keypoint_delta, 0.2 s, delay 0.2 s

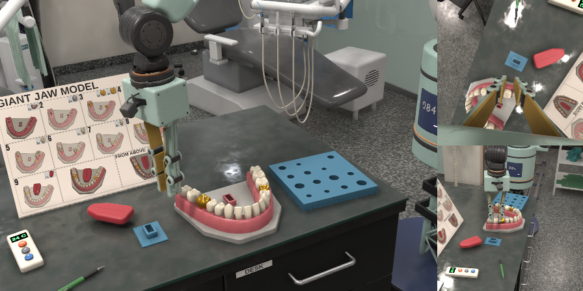R -146 569 973, 2 100 0, -67 1 75, 23. Base. Camera 689, -3 45 89, 100 6 0

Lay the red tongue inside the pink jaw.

R407507523472500490518498511 B500500500
